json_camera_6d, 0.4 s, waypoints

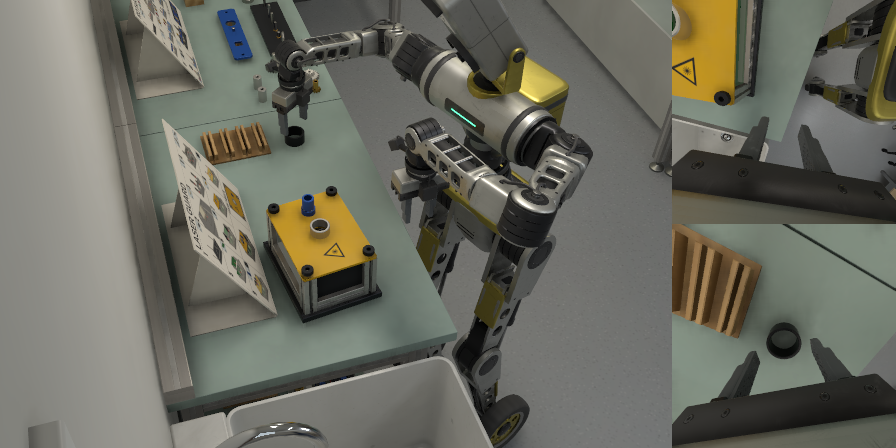R -110 -267 2235, 0 70 71, 58 -58 57, 71. L 172 -22 1786, 1 70 71, 93 -26 25, 42. Base. Camera 1475, 0 -70 -72
{"right": {"position": [-0.110, -0.267, 2.235], "rotation": [-0.813, -0.412, 0.411, 0.582, -0.581, 0.568], "gripper": 0.071}, "left": {"position": [0.172, -0.022, 1.786], "rotation": [-0.360, -0.664, 0.656, 0.933, -0.262, 0.248], "gripper": 0.042}, "base": [0.000, 0.000, 0.000]}

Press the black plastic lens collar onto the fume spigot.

{"right": {"position": [-0.111, -0.239, 2.263], "rotation": [-0.813, -0.412, 0.411, 0.582, -0.581, 0.568], "gripper": 0.071}, "left": {"position": [0.172, -0.022, 1.786], "rotation": [-0.359, -0.663, 0.656, 0.933, -0.262, 0.246], "gripper": 0.042}, "base": [0.000, 0.000, 0.000]}
